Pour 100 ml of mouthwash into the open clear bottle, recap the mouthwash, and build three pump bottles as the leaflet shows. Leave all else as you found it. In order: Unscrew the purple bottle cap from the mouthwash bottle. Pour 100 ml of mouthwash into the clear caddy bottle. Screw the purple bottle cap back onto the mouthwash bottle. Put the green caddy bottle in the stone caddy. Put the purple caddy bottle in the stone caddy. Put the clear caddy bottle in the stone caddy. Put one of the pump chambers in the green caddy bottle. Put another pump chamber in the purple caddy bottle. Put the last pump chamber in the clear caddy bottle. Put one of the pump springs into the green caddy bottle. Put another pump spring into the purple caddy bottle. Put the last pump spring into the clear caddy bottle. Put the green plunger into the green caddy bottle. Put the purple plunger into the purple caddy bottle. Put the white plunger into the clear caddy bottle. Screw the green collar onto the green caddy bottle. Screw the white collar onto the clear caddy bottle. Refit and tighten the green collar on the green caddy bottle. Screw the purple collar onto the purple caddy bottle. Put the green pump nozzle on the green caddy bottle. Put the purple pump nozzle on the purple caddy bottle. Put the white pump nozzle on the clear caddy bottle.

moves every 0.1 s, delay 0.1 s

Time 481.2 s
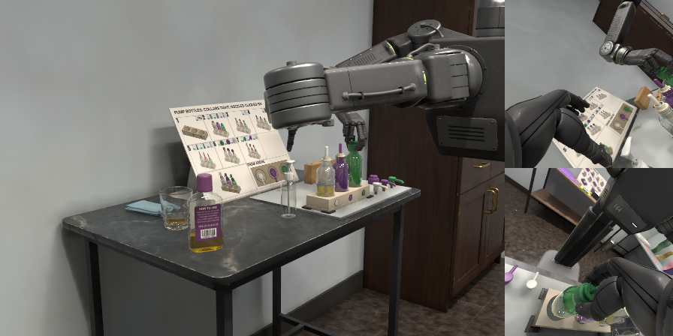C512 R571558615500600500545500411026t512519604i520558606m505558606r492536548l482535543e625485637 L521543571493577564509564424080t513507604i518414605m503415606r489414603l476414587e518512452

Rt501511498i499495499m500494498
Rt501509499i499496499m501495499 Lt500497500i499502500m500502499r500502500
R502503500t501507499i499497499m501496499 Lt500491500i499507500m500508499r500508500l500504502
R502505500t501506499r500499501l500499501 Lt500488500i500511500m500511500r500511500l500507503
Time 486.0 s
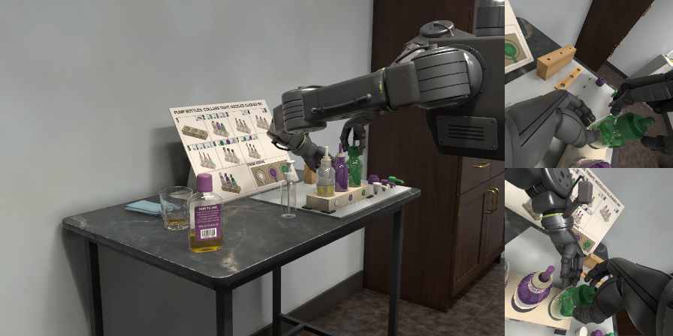C512 R571561615500600500448500586043t513512605i520567605m506567605r492534555l482533550e635485641 L562573619585542468489455411014t513474605i517448605m504447606r489447602l477445592e529526540

L500499498
hold
R500499498
hold
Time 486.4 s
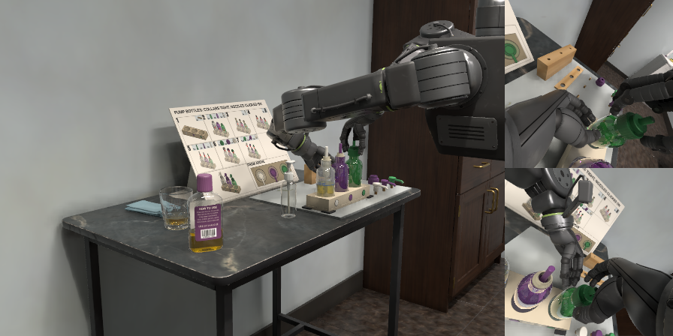C512 R571561615500600500448500586043t513512605i520567605m506567605r492534555l482533550e634485641 L561573619585542468489455411014t513474605i517448605m504447606r489447602l477445592e529526540

hold
hold
Rt500505500i500496500m500496500e497496497 L501499496
Ri500495500m500495500e497492496 L502499493
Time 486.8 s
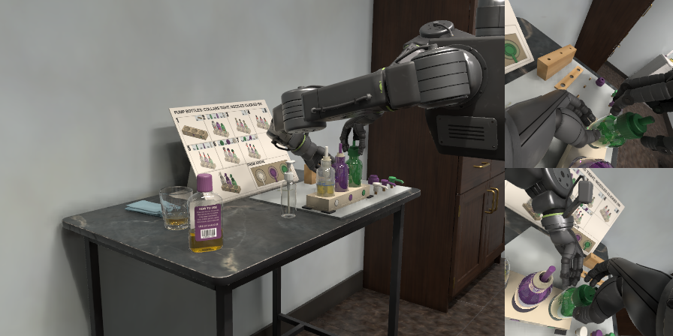C512 R571561615500600500448500586042t513512605i520567605m506567605r492534555l482533550e634485640 L561573619585542468489455411014t513474605i517448605m504447606r489447602l477445592e528526539

Rt500505500i500495500m500495500 L503499493
Rt500505500i500495500m500495500 L504499494
Rt500505500i500495500m500495500 L505499496
Rt500505499i500498500m500498500 L505499497
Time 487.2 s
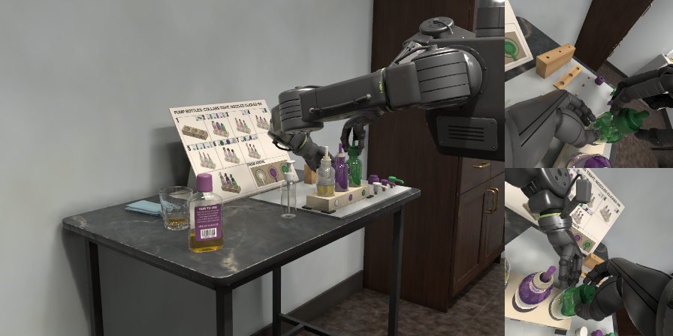C512 R571561615500600500448500586030t513518605i520560605m505560605r492534555l482533550e634483640 L562573617585542468489455411014t513474605i517448605m504447606r489447602l477445592e527526538

R501500499t502525492i498489497m499489496r500500499l500500499e498497499 L505499497
R500501499500498500500t505543478i497480493m499480491r500500497l500500498e498495498 L506499497
R500501499500490500500t507546473i497478491m499478489l501500498e506495500
R500500499500481500500t506544476i498478492m499477490l501500498
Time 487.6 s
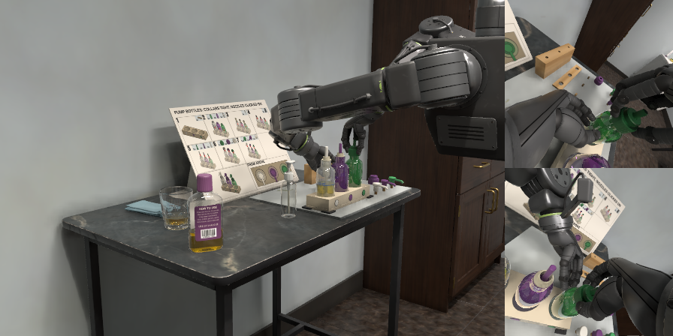C512 R571561615500600500446500584025t513521604i518557605m505559604r492534553l482533548e634481639 L563573617585542469490455411014t513474605i517446605m504447606r489447602l477445592e526526537

R501500499500474500500t505540479i499480493m500479491r500500498l501500498e526506508
R501500500500470500500t503534485i500484495m502484494r500500498 L505500497
R501500500500469501500t500526490i499490497m505488496r500500498l500500498e533517510
R500500500500470501500t495519495i499494499m502493498r500500498l500500498e534523511 L505500497i501502501
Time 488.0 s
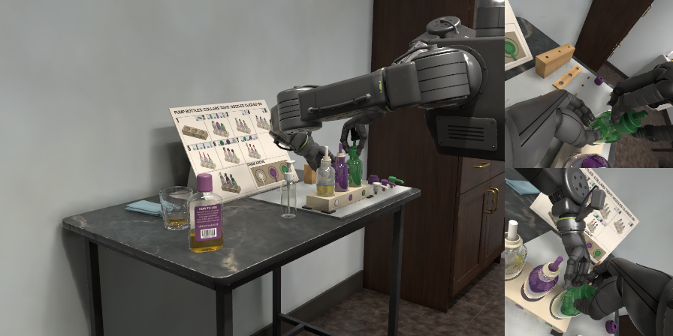C512 R571561615501600500424501565023t519521604i520556605m503556604r492534551l483533546e642483642 L563573617585543469490455411014t513474605i517447605m504447606r489447602l477445592e526526537

R500500499500478501500t491514496i499496499m502496499r500500498
Rt489510497i499498499m502498499r500500498l500500498
Rt490508498i499500500m501500500l500501498
Rt499503500i500501501m500499500r499501499l500501499 Li500502499
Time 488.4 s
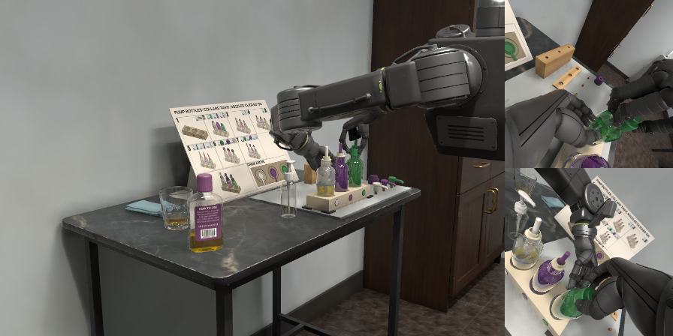C512 R571561615500600500413500549021t514522604i519554604m505557604r492534549l482533544e649488644 L563573617585543469490455411015t513474605i518446606m504447606r489447602l477445592e526526537

Ri501501501r499501501l500501501
Rt501509499i500498500m500495499r500501502l500500502
Rt500512497i500497499m500495499r500501501l500500501 Li500503499
Rt500506499i500499500m500498500 Li500504499
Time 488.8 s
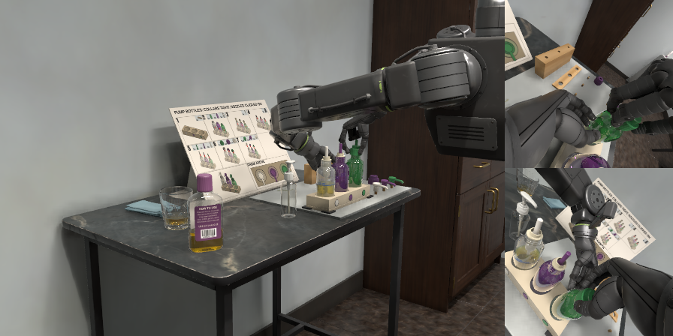C512 R571561615500600500413500549022t516520605i519553605m505557605r492535550l482534545e649488644 L563573617585542469490455411015t513474605i518446606m504447606r489447602l477445592e526526537

Rt499500500i500501500m500501500r500500499l500500499 L503500497
R500500500500503500500t499498500i500503501 L502500498
R501499501500508501500t498499500i500504501m500502500 Li499505499
R502499501499514502500t498499500i500504500m500503500
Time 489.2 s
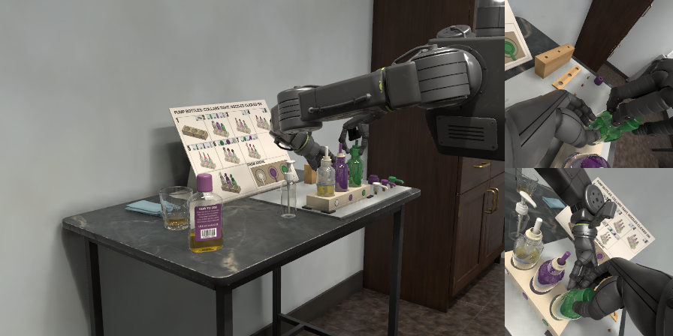C512 R571561615500600500414500551028t517517605i520556605m505558605r492535549l482534544e648488644 L563573617585542469490455411014t513474605i518447606m504447606r489447602l477445592e526526537

R503499501499520502500t498499500i500504500m500504500
R504499501498523502500t497493499i500510500m500508500r500500502l500500501 L502500497
R504499501498525502500t496493499l501498502 Li500503499
R503499501498523503500t495494499i500507500m500505500r500498503l500499504e486497498
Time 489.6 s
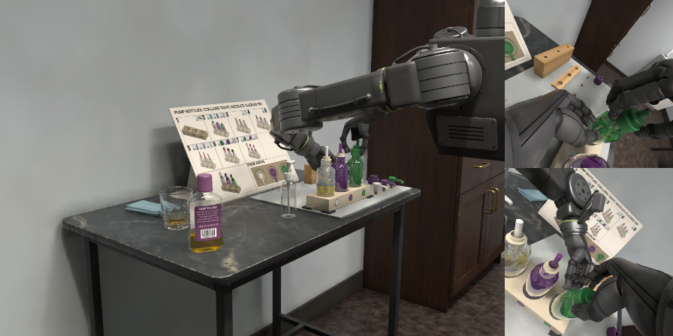C512 R572561616497600498428500570042t515511604i520564605m505565605r492535550l482533545e646489644 L564573617585542468489455411013t513474605i517450605m504447606r489447602l477445592e526526537

R503499500499520502500r500498503e483491495 Li500501499
R502499500499515502500t499501500e485488494
Rr500500502l501500501 Li500499500
Rt501503500l501500501 Li500498501
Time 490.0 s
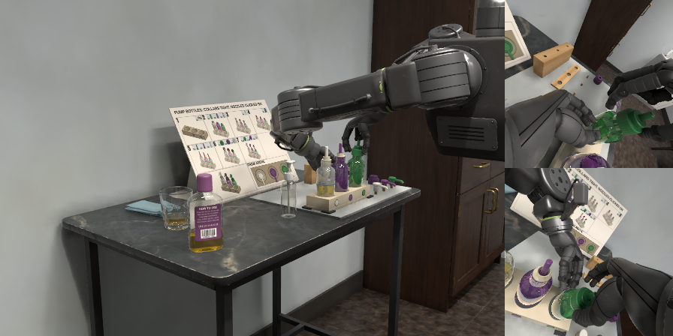C512 R572561616495600497443500582046t512509604i520567605m505567605r492533553l482533548e641486642 L564573616585542468489455411013t513474605i517450604m504447606r489447602l477445592e526526537

Rl500500502
Rr500500501l500500501 Li500498501
Rl500500501
Rt501502501r500501501
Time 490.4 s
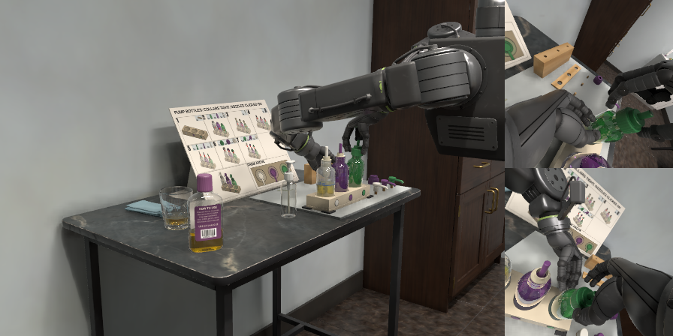C512 R572561616494600497444500583045t512510604i520567605m505567605r492533555l482533550e641486642 L563573617585542468489455411014t513474605i517448605m504447606r489447602l477445592e526526537

R501499498501500500500t500501500i500497500m500497500 Li500498500
R503499496503500502500i500495500m500495500e494496497
R505499493506501505500e490491495
R505499493i500495500m500495500e490491495
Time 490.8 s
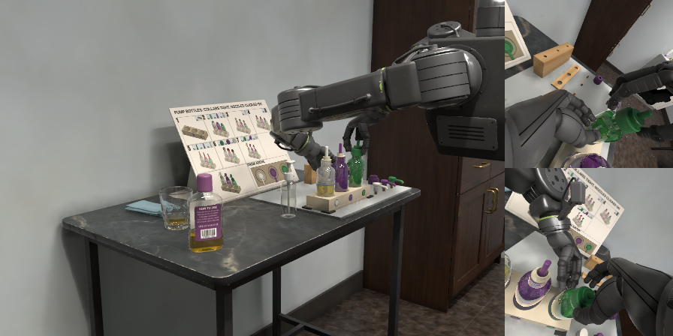C512 R573561616493600499444496583040t512511604i520563605m505563605r492534555l482533550e640485642 L564573617585542468489455411015t513474605i517447605m504447606r489447602l477445592e526526537

Ri500495500m500495500
Rt500501500i501500500m500499500 Li500501500
Rt501516498i500494499m500494498r500500499l500500499
R500501499t500503500i500498500m500498500r500500501l501500500
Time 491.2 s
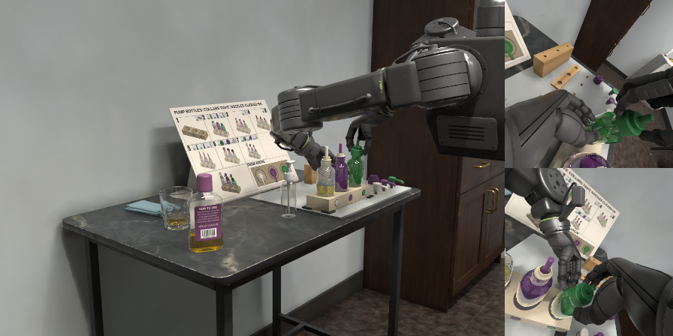C512 R574561615490599502445493583033t513514604i520560605m505559605r492534555l482533550e638483641 L564573616585542468489455411014t513474605i517447605m504447606r489447602l477445592e526526537

R500502499501498500500t500504500l501500500 L501499499
R500502499501492500500t501515497i499491498m500494498r500500499
R500501499502482499500t504536486i498481494m499484493r500500497l500500498
R501500499503467499500t507549471i497472488m499476487e539513509
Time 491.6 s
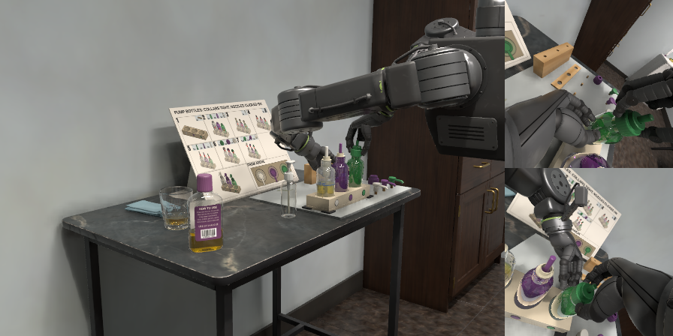C512 R573561615490599502439492579025t513519604i520558605m505556604r492534554l483533549e640484641 L564573616585542468489455411014t512474605i517447605m504447606r489447602l477445592e526526537

R501500499505452499500t507545474i496473489m499479489r500500497l500500498e558528512
R502500499506443499500t506542478m500479490l501500498e568538511
R502500499506438499500t503537482i498477491m500482492r500500498e561535505
R502500500506437499500t502530488i495481494m499486495r500500498l500500498e547526500 Lt502498499
